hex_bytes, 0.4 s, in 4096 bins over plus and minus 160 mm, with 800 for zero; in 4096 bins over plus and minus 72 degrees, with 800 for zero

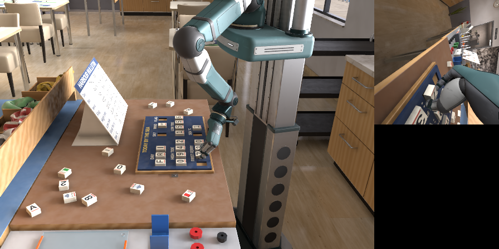R 64 706 1193, -54 84 9, -4 8 -100, 15, tips 15 24 125, 15 65 125, 7 44 67. Base. Camera 1540, 1 44 90, 100 -2 0

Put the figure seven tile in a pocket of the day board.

8207DD81D79478F84AFF5800800800800800800800800800800800800
